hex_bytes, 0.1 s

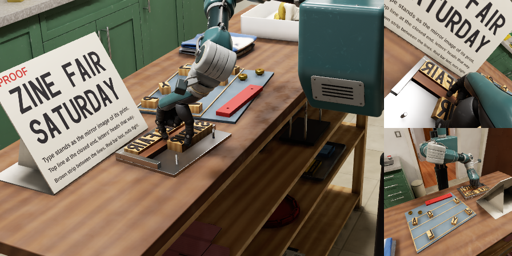R -66 627 1329, 0 100 0, -83 0 56, 30, tips 15 15 125, 15 78 125, 7 44 74, -10 41 65, -22 39 59. Base. Camera 664, -2 41 91, 100 5 0

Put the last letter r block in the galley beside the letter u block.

8008027EE800800800AEF800800800800800800800800800800800800800800800800800800
